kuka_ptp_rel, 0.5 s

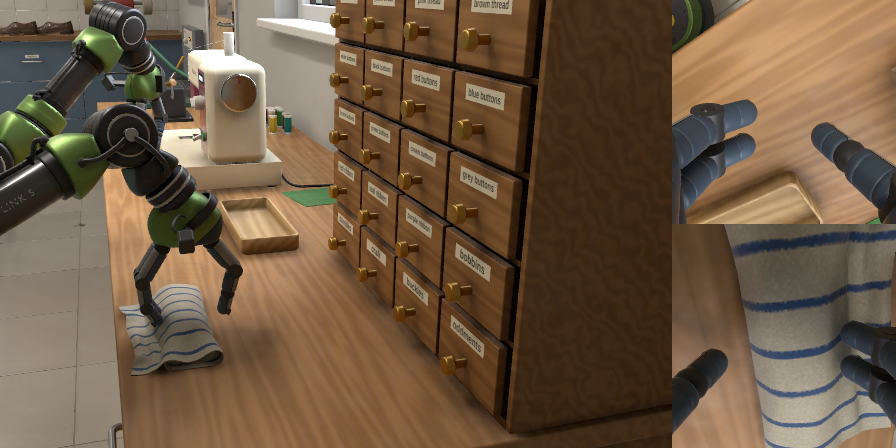R joints -23 -12 126 -15 -76 -159, 416 -110 34, 0 0 -100, -100 0 0, 70, tips 0 -44 146, 12 42 147, -12 43 147. L joints 30 2 131 -16 -95 -162, 404 441 136, 0 0 -100, 57 82 0, 33, tips 0 26 146, 12 -25 147, -12 -25 146. Torso joints 548. Base. Camera 340 -989 426, 28 91 -31, 96 -29 1

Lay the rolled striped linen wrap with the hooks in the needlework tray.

R: PTP_REL {A1 -0.06, A2 -0.25, A3 -0.92, A4 -0.12, A5 1.11, A6 0.36}
R: GRIP(70.1)
L: GRIP(33.4)
